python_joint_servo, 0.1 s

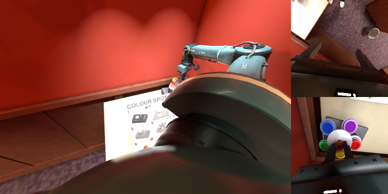R joints 66 99 -81 71 -82 79 163, 266 -699 172, -2 0 -100, 21 98 -1, 24. L joints 128 34 -94 85 -59 110 -124, 435 165 490, 0 0 -100, 0 100 0, 110. Torso joints 499. Base. Head -50 44. Camera 82 -63 580, 46 -55 -70, -77 -64 0
right.servo_j([1.155, 1.736, -1.406, 1.237, -1.439, 1.376, 2.849])
right.gripper.move(0.024)
left.servo_j([2.233, 0.593, -1.635, 1.485, -1.032, 1.913, -2.173])
left.gripper.move(0.110)
torso.move(0.499)
base.move(0.000, 0.000, 0.000)
head.move(-0.872, 0.772)

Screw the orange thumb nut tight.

right.servo_j([1.155, 1.739, -1.407, 1.244, -1.439, 1.375, 2.852])
right.gripper.move(0.038)
